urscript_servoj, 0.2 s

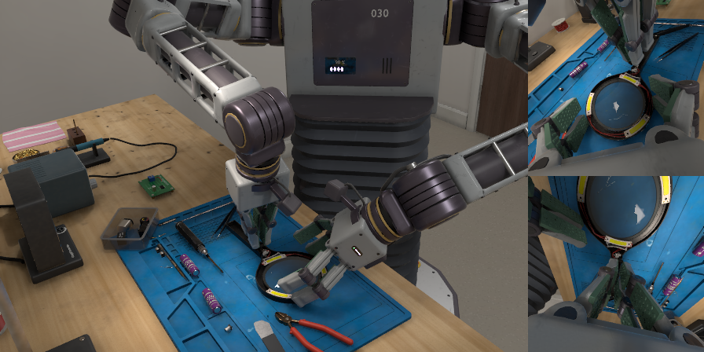R joints 111 23 -118 80 -62 91 12, 583 -128 52, -25 -16 -95, 59 -80 -2, 7. L joints 82 32 -90 81 -54 50 -59, 638 -49 28, -1 -78 -62, -100 1 0, 104. Torso joints 247. Camera 1264 87 552, -84 -24 -49, -23 97 -7
servoj([1.9359, 0.4012, -2.0630, 1.3993, -1.0851, 1.5969, 0.2114]) # right
rq_move(240) # right
servoj([1.4226, 0.5527, -1.5653, 1.4143, -0.9497, 0.8664, -1.0224]) # left
rq_move(17) # left
set_torso([0.247])

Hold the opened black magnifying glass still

rq_move(239) # right
servoj([1.4214, 0.5506, -1.5658, 1.4122, -0.9488, 0.8675, -1.0237]) # left
rq_move(27) # left
